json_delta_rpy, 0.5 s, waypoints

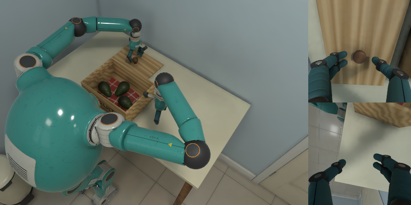R 313 -295 192, 1 0 -100, 94 33 1, 65, tips 0 -42 145, 12 41 146, -12 41 146. L 627 106 57, 0 0 -100, -100 3 0, 59, tips 0 38 146, 12 -37 147, -12 -37 147. Base. Camera -207 -582 1135, 48 30 -82, 60 -80 6

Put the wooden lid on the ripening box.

{"right": {"position": {"x": 0.0, "y": -0.1, "z": -0.1}, "thumb": {"thumb_x": 0.0, "thumb_y": -0.2, "thumb_z": 0.0}, "index": {"index_x": 0.0, "index_y": 0.4, "index_z": 0.0}, "middle": {"middle_x": 0.0, "middle_y": 0.4, "middle_z": 0.0}}, "left": {"position": {"x": 0.2, "y": 0.5, "z": -15.4}, "rotation": {"roll": 0.0, "pitch": 0.0, "yaw": -0.4}, "thumb": {"thumb_x": 0.0, "thumb_y": 0.3, "thumb_z": 0.0}, "index": {"index_x": 0.0, "index_y": 0.2, "index_z": 0.3}, "middle": {"middle_x": 0.0, "middle_y": 0.3, "middle_z": 0.0}}}
